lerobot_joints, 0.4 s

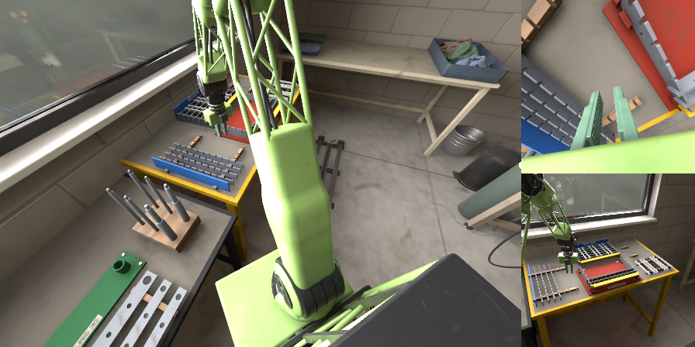R joints 0 28 119 -1 33 -16, 719 -7 74, 0 -1 -100, 29 -96 1, 19. Torso joints 559. Base. Camera 9 159 627, 58 -30 -76, -46 -89 0
{"j1.pos": 0.5, "j2.pos": 28.3, "j3.pos": 118.5, "j4.pos": -0.7, "j5.pos": 33.1, "j6.pos": -16.4, "grip.pos": 18, "t1.pos": 559.4, "forward.pos": 0.0, "left.pos": 0.0, "turn_left.pos": 0.0}

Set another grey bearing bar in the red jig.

{"j1.pos": -5.4, "j2.pos": 27.2, "j3.pos": 121.7, "j4.pos": -0.1, "j5.pos": 31.1, "j6.pos": -28.0, "grip.pos": 18, "t1.pos": 559.4, "forward.pos": -0.1, "left.pos": 0.2, "turn_left.pos": 0.0}
